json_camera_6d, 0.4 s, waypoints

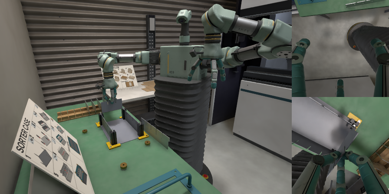R -213 28 985, 5 95 30, -48 -24 85, 0, tips 0 -8 147, 6 5 146, -5 5 146. L 264 -70 669, 3 95 32, -79 -17 58, 142, tips 0 82 147, 71 -41 147, -71 -41 147. Base. Camera 472, -3 -95 -32
{"right": {"position": [-0.213, 0.028, 0.985], "rotation": [-0.877, 0.184, -0.443, -0.477, -0.238, 0.846], "gripper": 0.000, "thumb": [0.000, -0.008, 0.147], "index": [0.006, 0.005, 0.146], "middle": [-0.005, 0.005, 0.146]}, "left": {"position": [0.264, -0.070, 0.669], "rotation": [-0.607, 0.269, -0.748, -0.795, -0.173, 0.582], "gripper": 0.142, "thumb": [0.000, 0.082, 0.147], "index": [0.071, -0.041, 0.147], "middle": [-0.071, -0.041, 0.147]}, "base": [0.000, 0.000, 0.000]}

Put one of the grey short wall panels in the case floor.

{"right": {"position": [-0.213, 0.039, 0.988], "rotation": [-0.877, 0.187, -0.442, -0.477, -0.230, 0.848], "gripper": 0.011, "thumb": [0.000, 0.010, 0.136], "index": [-0.013, -0.007, 0.132], "middle": [0.013, -0.008, 0.131]}, "left": {"position": [0.264, -0.071, 0.670], "rotation": [-0.607, 0.268, -0.748, -0.794, -0.173, 0.582], "gripper": 0.142, "thumb": [0.000, 0.082, 0.147], "index": [0.071, -0.041, 0.147], "middle": [-0.071, -0.041, 0.147]}, "base": [0.000, 0.000, 0.000]}
